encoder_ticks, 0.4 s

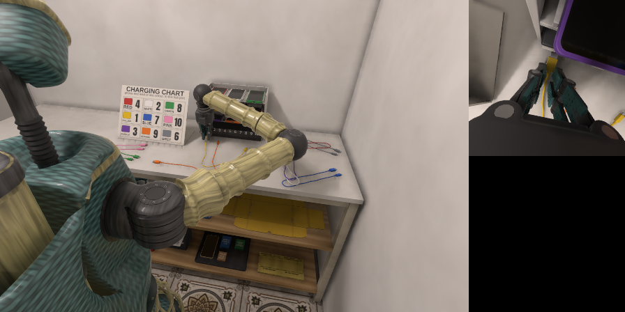R joints 89 43 99 104 83 94 -119, 778 -159 794, 16 -1 -99, -3 -100 0, 15. Torso joints 402. Base. Camera -329 -453 1392, 84 11 -54, 15 -99 3
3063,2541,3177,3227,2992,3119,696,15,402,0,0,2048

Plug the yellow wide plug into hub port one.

3064,2537,3175,3217,2988,3114,689,5,402,0,0,2048
